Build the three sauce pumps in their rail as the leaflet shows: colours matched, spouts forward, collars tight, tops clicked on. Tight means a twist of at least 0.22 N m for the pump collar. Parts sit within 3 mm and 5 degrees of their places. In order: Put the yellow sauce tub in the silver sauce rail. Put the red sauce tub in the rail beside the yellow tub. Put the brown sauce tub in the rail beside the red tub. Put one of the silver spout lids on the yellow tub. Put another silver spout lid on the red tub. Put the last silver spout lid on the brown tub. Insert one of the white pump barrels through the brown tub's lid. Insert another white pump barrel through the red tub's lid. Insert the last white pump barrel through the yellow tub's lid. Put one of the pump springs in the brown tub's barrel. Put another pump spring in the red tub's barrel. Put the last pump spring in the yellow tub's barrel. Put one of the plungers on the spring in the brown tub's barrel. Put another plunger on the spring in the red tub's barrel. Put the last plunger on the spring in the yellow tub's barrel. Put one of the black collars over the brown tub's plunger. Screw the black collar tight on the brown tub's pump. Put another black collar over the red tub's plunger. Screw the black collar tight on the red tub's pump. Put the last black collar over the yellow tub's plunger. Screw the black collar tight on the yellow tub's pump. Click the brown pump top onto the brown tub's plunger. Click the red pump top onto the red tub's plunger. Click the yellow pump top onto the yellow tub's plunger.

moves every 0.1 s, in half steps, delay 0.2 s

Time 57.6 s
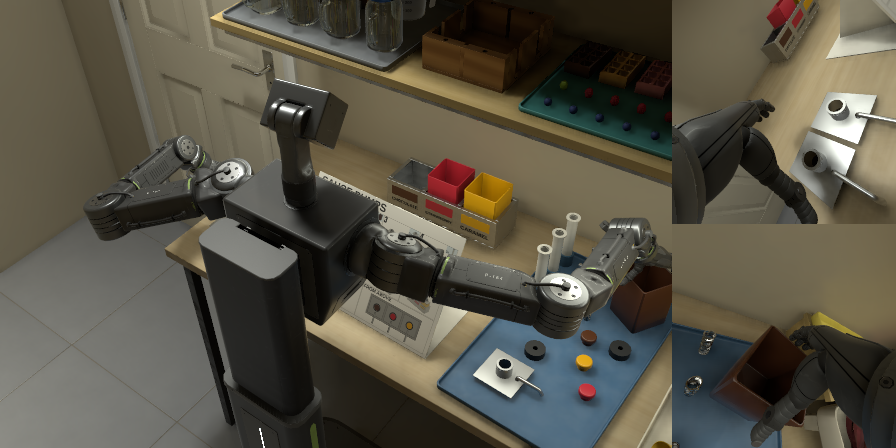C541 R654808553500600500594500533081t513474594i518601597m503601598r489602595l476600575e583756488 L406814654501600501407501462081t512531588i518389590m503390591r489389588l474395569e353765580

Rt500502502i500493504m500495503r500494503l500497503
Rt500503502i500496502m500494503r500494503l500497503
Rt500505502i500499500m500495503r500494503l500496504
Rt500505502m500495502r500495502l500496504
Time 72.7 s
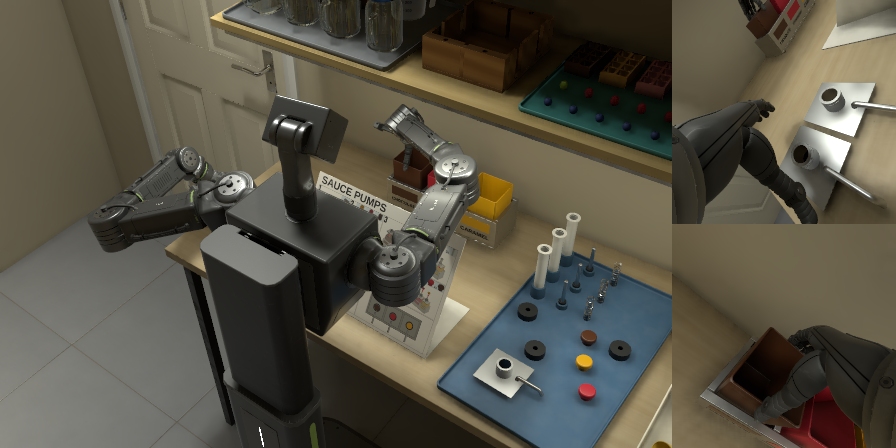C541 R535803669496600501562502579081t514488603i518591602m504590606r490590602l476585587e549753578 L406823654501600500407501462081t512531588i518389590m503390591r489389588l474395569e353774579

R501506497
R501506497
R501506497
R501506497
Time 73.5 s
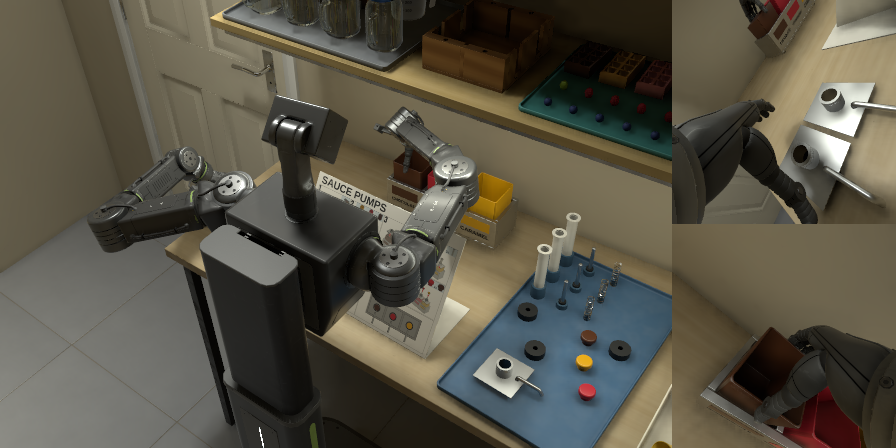C541 R535805669496600501562502579081t514488603i518592602m504591605r490590602l476585587e549754578 L406823654501600501407501462081t512531588i518389590m503390591r489389588l474395569e353774579

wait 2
Rt497509502i500491503m500492501r500494502
Rt499502501i500498501m500498501r500499500
Rt500499500i500501500m500501500r500501500
Ri500502499m500502499r500502499
Rt501501500i500502498m500503498r500503499l500502499
Rt501500500i500502498m500503498r500503498l500503498
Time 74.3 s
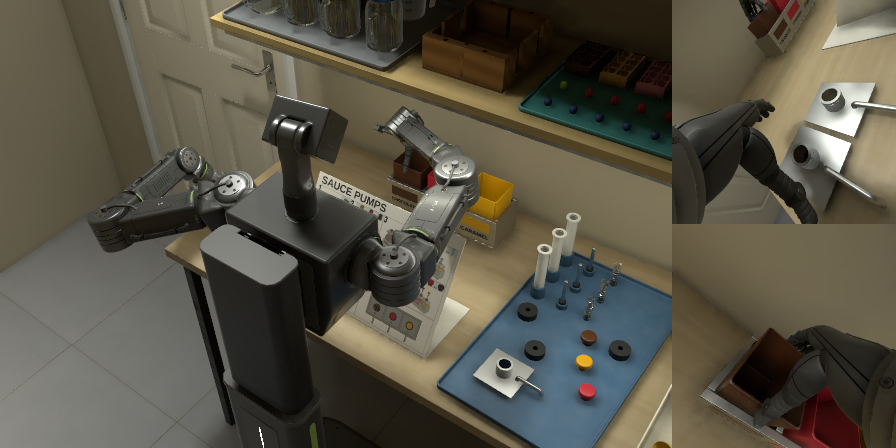C541 R535805669496600501562502579081t513484601i518593602m504591606r490591602l476585588e549754578 L406823654501600500407501462081t512531588i518389590m503390591r489389588l474395569e353774579

Rt500496498i500507495m500506496r500506496l500507495
Rt499489493i500512492m500510493r500511492l500511492
Rt501487490i499514490m500513490r500512491l499514489
Rt498488490r500513490l498514487
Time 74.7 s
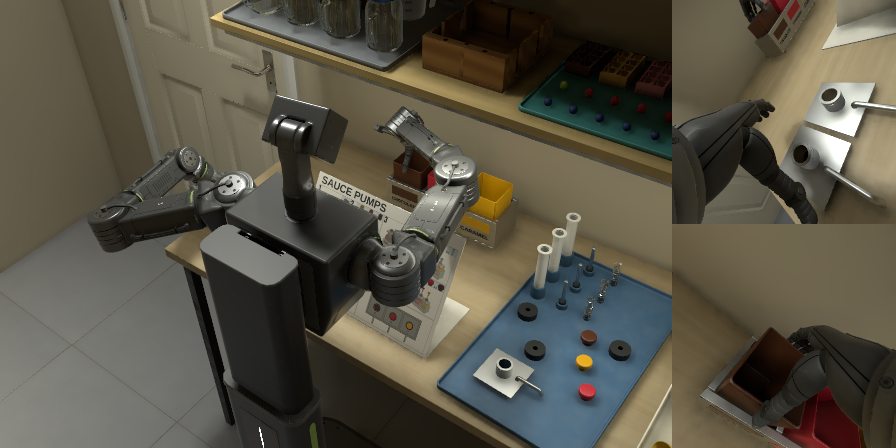C541 R535805669496600501562502579081t514482600i519598598m504596602r490596599l477588586e549754578 L406823654501600500407501462081t512531588i518389590m503390591r489389588l474395569e353774579

Rt499494494m500508493l498509491
Rt499497496
Rt500499498l499503496
Rl499503497
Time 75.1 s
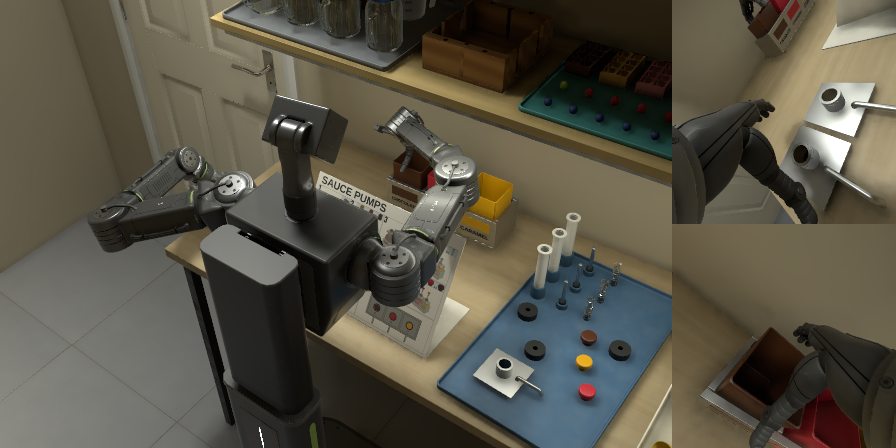C541 R535805669496600501562502579081t513469590i518610590m504609592r490610588l475602573e549754578 L406823654501600500407501462081t512531588i518389590m503390591r489389588l474395569e353774579

hold
hold
R500480496499496498500
R501458495500490496500
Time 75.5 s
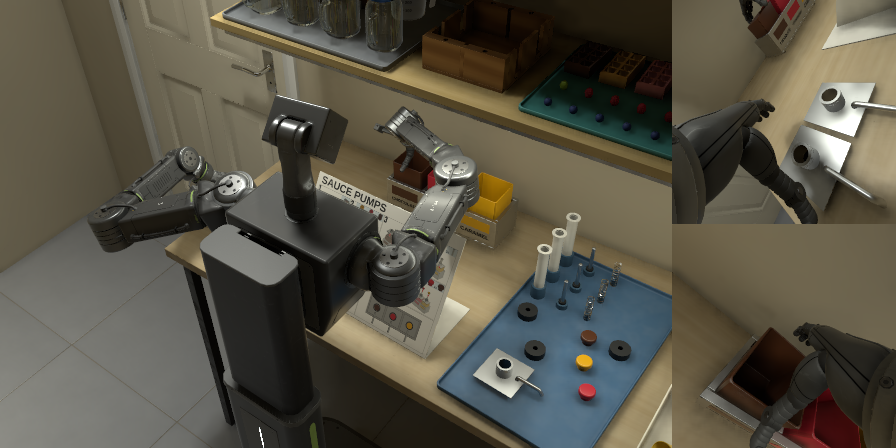C541 R535805669496600501562502579081t513469589i518610590m504611591r490611588l474605570e549754578 L406823654501600500407501462081t512531588i518389590m503390591r489389588l474395569e353774579

R510440485499484494500
R522434473500478493500
R544448453500474496500
R564464435501470497500e585480432
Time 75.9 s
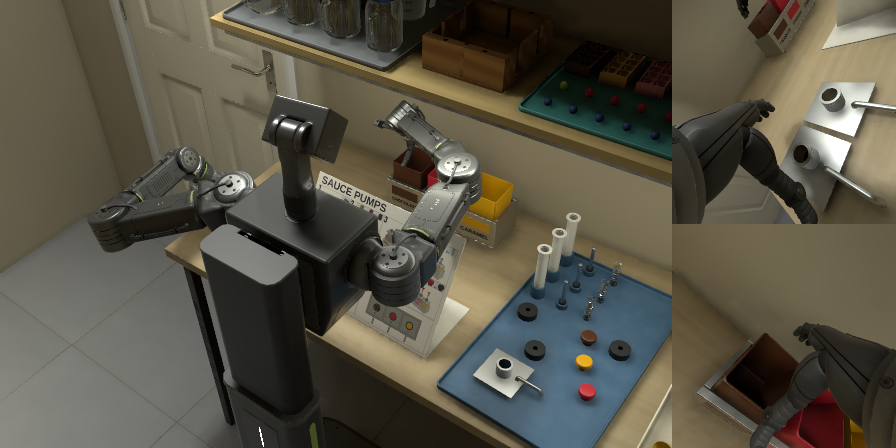C541 R536798668499600500557500582081t513469589i518610590m504611591r490611588l474605569e550751577 L406823654501600500407501462081t512531588i518389590m503390591r489389588l474395569e353774579

R576480421500468500500e593488418
R581486413498468501500e592494407
R582490410498470501500e584500402
R582492410498470501500e574504401
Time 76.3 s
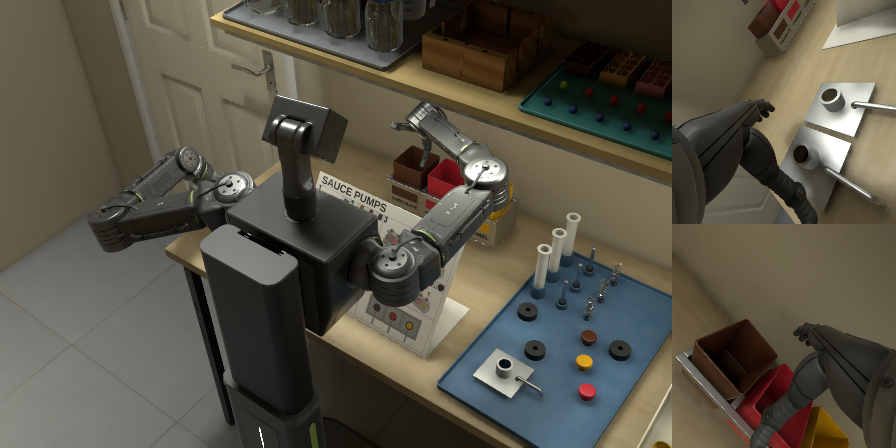C541 R546793658501600501542499591081t513469589i518610590m504611591r490611588l474605569e563748567 L406823654501600500407501462081t512531588i518389590m503390591r489389588l474395569e353774579

R580494411498468501500e566508399
R579492410498468501500e557508399
R579492410498468501500
R576492409500470500500
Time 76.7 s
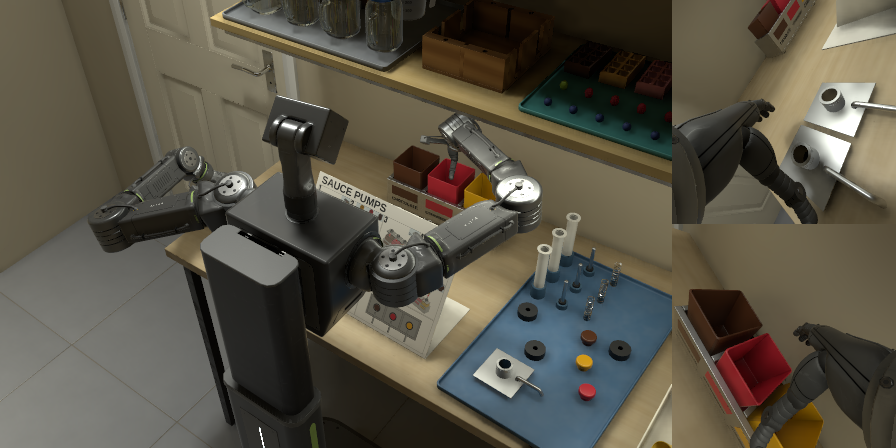C541 R559791643501600500525499597081t513469589i518610590m504611591r490611588l474605569e576748550 L406823654501600500407501462081t512531588i518389590m503390591r489389588l474395569e353774580

R569494408500474500500
R560496405498480501500
R552498398498486501500
R543500391498490501500
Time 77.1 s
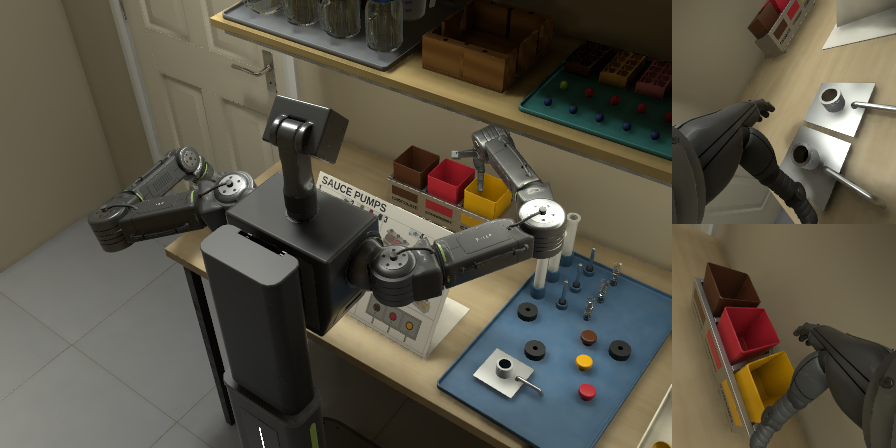C541 R572790629501600501508499600081t513469589i518610590m504611591r490611588l474605569e584750533 L406823654501600500407501462081t512531588i518389590m503390591r489389588l474395569e353774580

R538498387498492501500e510504390
R536498384498492501500e503504387
R536500384e496504391
R537502385498494501500
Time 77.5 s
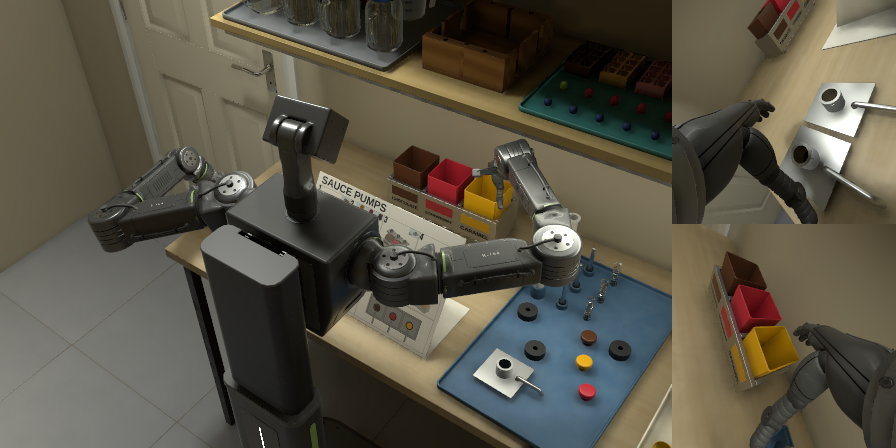C541 R579790611501600501502499600081t513469589i518610590m504611591r490611588l474605569e587752516 L406823654501600500407501462081t512531588i518389590m503390591r489389588l474395569e353774580

R538504387498494501500
R537504388498492501500
R538504390
R538504390499494503500
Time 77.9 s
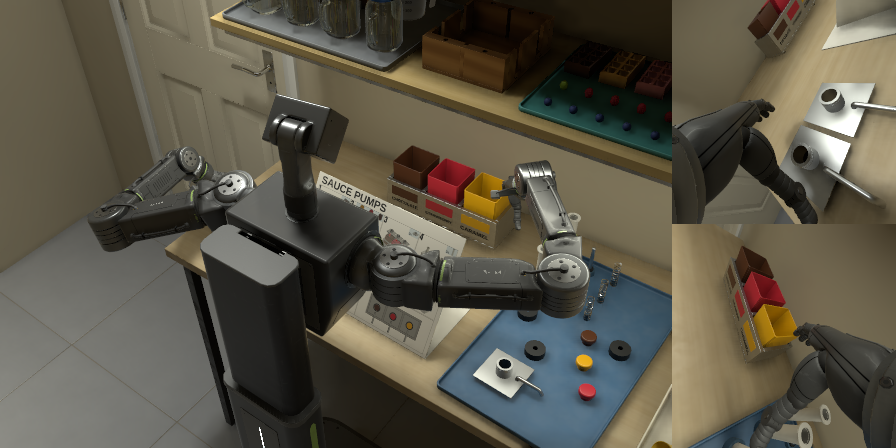C541 R585790592501600501498499600081t513469589i518610590m504611591r490611588l474605569e586753497 L406823654501600500407501462081t512531588i518389590m503390591r489389588l474395569e353773580

R538504390499494503500
R534504388498492501500
R534504388498492501500
R532504389498494501500
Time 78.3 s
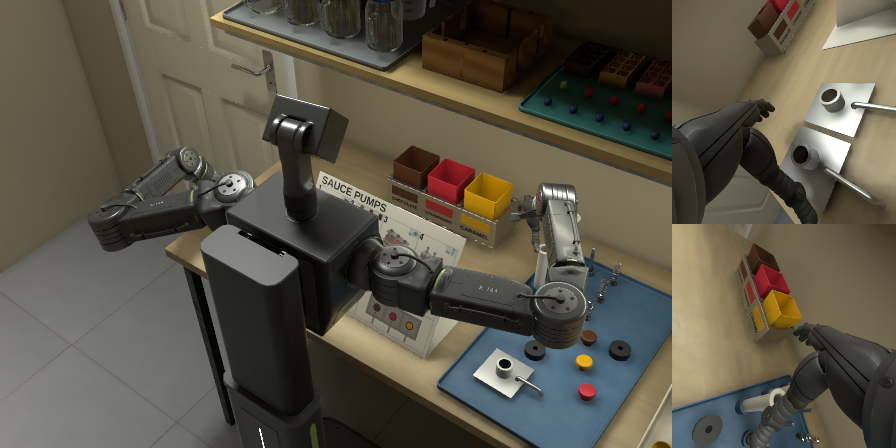C541 R591791574500600501494499600081t513469589i518610590m504611591r490611588l474605569e581754480 L406822654501600500407501462081t512531588i518389590m503390591r489389588l474395569e353773580

R530502397498494501500e456508433
R527500408e460510444
R523500424498496501500
R518500443
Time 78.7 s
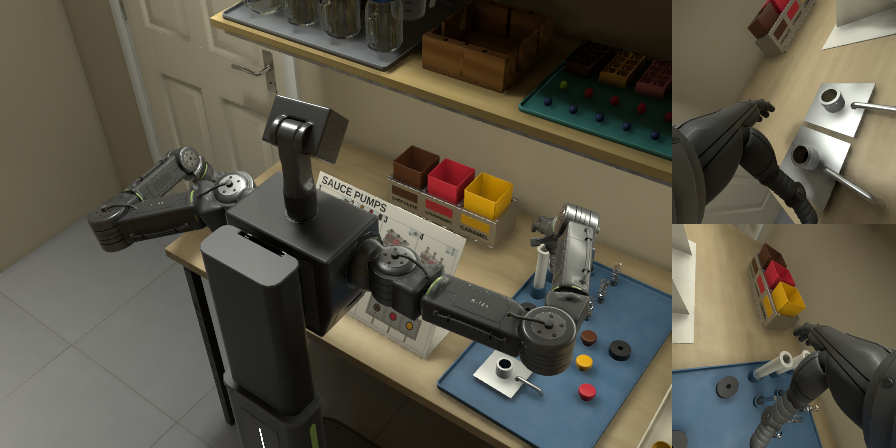C541 R597792556500600501490499600081t513469589i518610590m504611591r490611588l474605569e573755467 L406822654501600501407501462081t512531588i518389590m503390591r489389588l474395569e353774580

R512500465500498500500
hold
hold
hold
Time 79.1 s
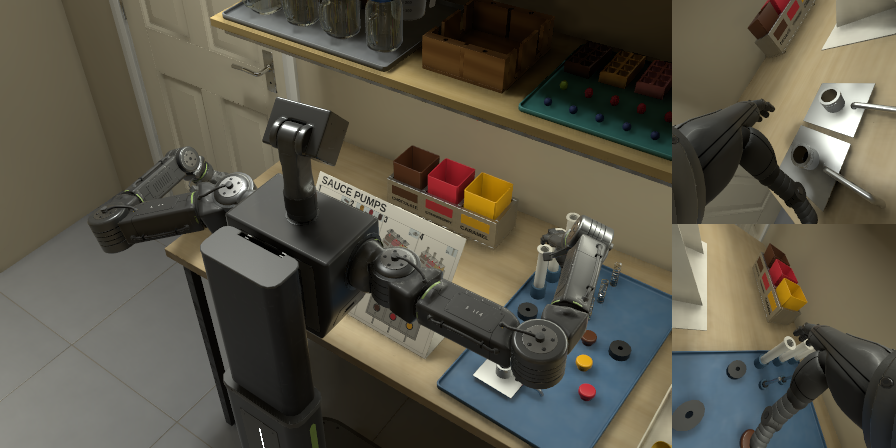C541 R600791547500600501489499599081t513469589i518610590m504611591r490611588l474605569e568756461 L406822653501600501407501462081t512531588i518389590m503390591r489389588l474395569e353774580

hold
hold
hold
R498500501
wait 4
R495504496497496499500
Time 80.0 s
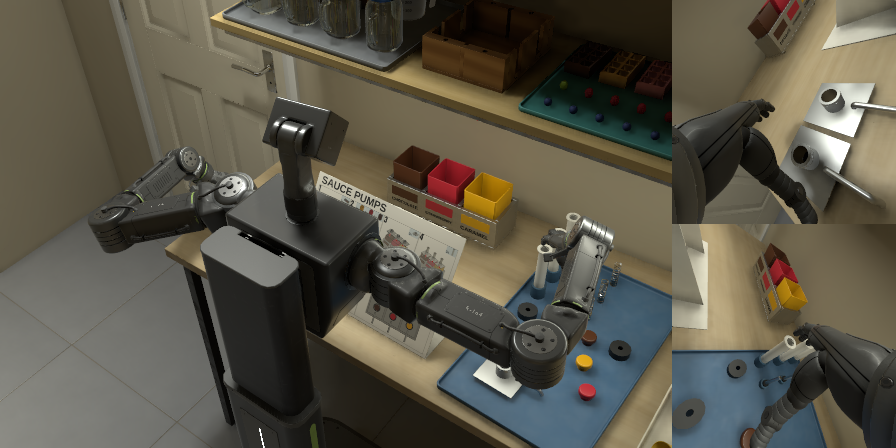C541 R600792547500600500488500599081t513469589i518610590m504611591r490611588l474605569e568756460 L406822654501600501407501462081t512531588i518389590m503390591r489389588l474395569e353774580

R490518487497490499500
R479538475495478499500
R467558459493466500500e482490481
R453572444492454498500e477482476 Le500494500
R442580429492444498500e470470473
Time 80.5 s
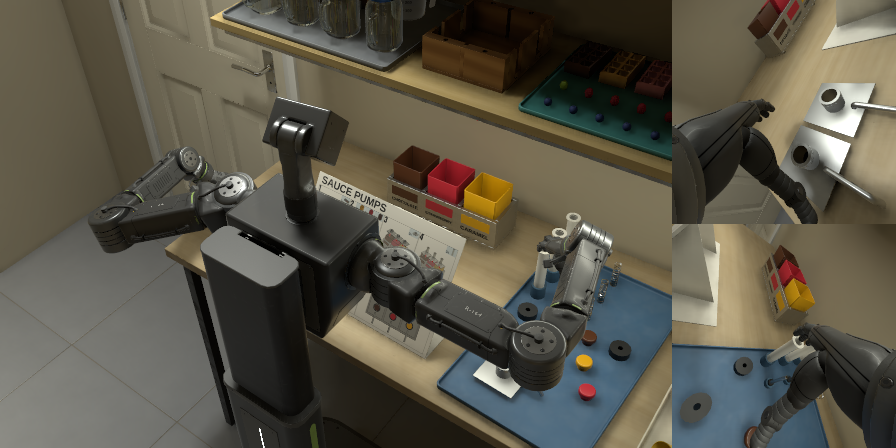C541 R598796545501600498481502598081t513469589i518610590m504611591r490611588l474605569e567756460 L406822654501600501407501462081t512531588i518389590m503390591r489389588l474395569e353774580

R432580419493436500500e471460475
R426574413497432502500e471450478
R424564414499432503500e475440485
R426552418502434503500e480436493
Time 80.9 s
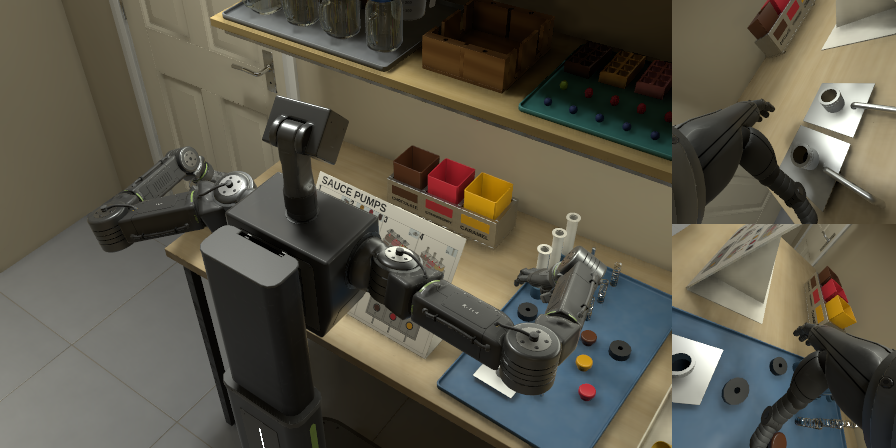C541 R588809533503600495450506587081t513469589i518610590m504611591r490611588l474605569e563752455 L406822653501600501407501462081t512531588i518389590m503390591r489389588l474395569e353774580

R430538428503440505500e485436502
R438528437504448507500e492440510
R448520451504458507500e496450514
R464512466504468507500e501464513
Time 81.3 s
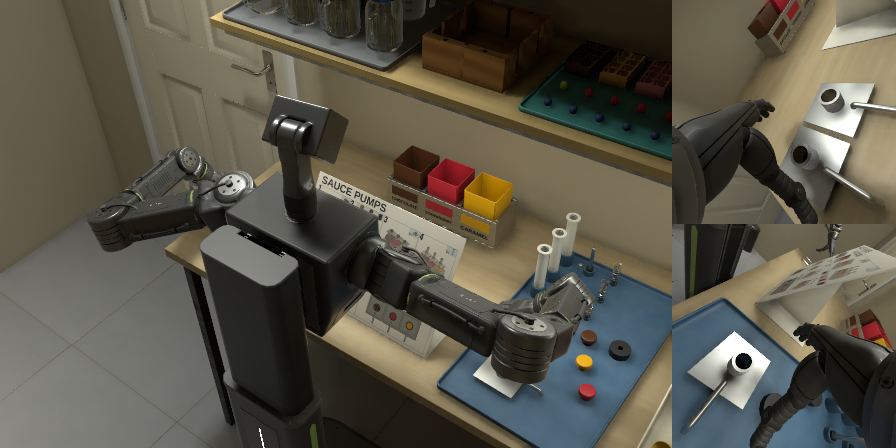C541 R576818519503600497422504562081t513469589i518610590m504611591r490611588l474605569e559741453 L406822653501600501407501462081t512531588i518389590m503390591r489389588l474395569e353773580

R479506480503480505500e502478511
R489502490
hold
hold
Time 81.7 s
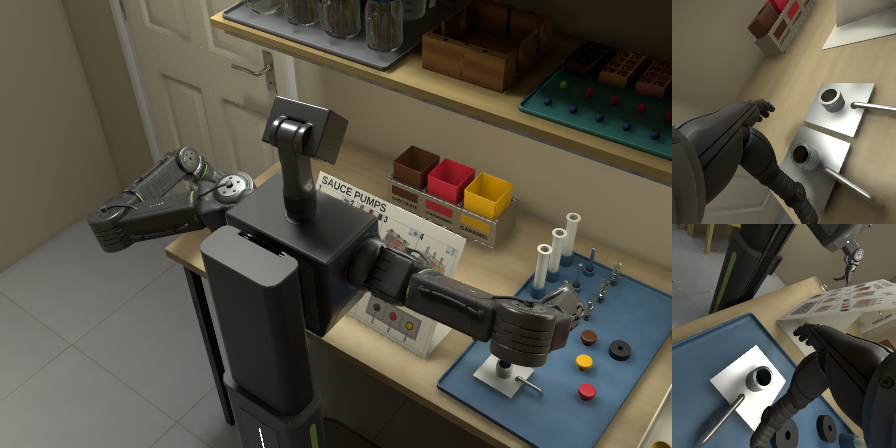C541 R570820514500600500412500548081t513469589i518610590m504611591r490611588l474605569e558734455 L406822653501600501407501462081t512531588i518389590m503390591r489389588l474395569e353774580

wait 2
Lt500499502i500502502m500500501
Lt501494507i501508507m500504505r500514507l500503504
Lt501487511i501513510m501512510r500550507l502526518
Lt501484511i501518511m502514510r502571482l506559511
Lt502486508i501512507m502515509r502558465l508567482
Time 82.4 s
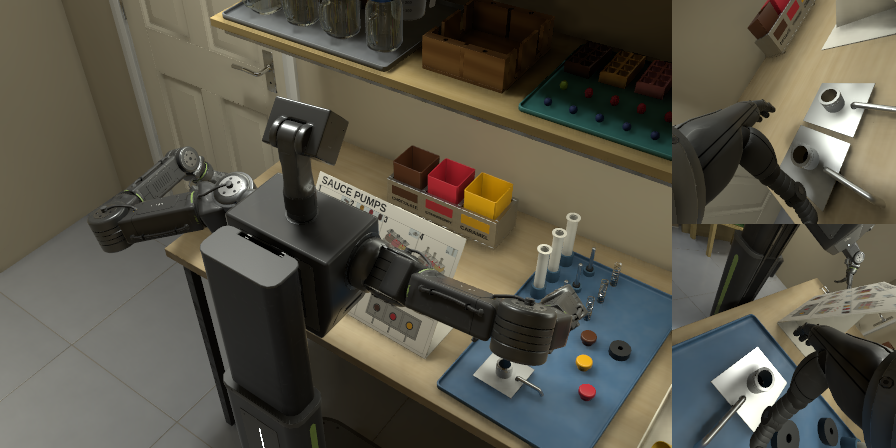C541 R569820514500600500412500547081t513469589i518610590m504611591r490611588l474605569e558734455 L406822653501600501407501462081t513529591i518392592m503390592r489392589l474395570e353774580

Lt502491505i501509505m501511506r502527463l505545465
Lt500495502r501506480
Lt498498501l501501490
Ll501500498
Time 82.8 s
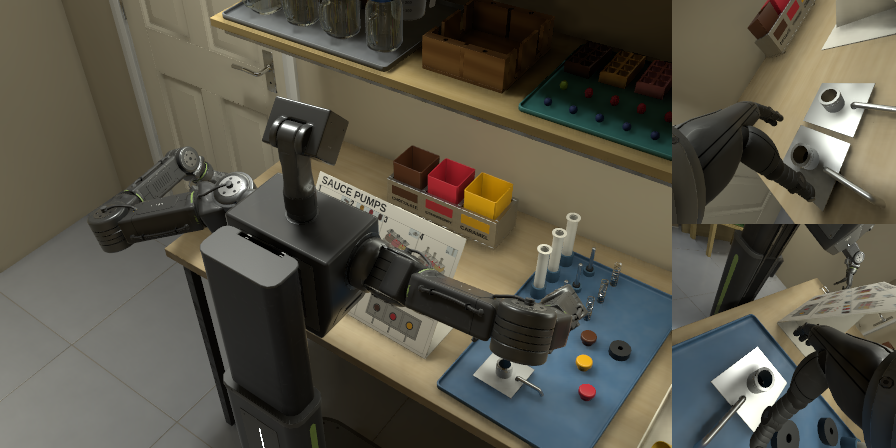C541 R569820514500600500412500547081t513469589i518610590m504611591r490611588l474605569e558734455 L406822653501600501407501462081t515513602i520408603m505407604r491465563l482466564e353774580

Rt500501502i500498502m500499501 Ll501500498
Rt500506506i501492507m500495504r500486507l500496504
Rt502512510i502486511m501488510r500450507l502474518
Rt501517512i502482512m502486511r501428482l506441511 Ll500500499
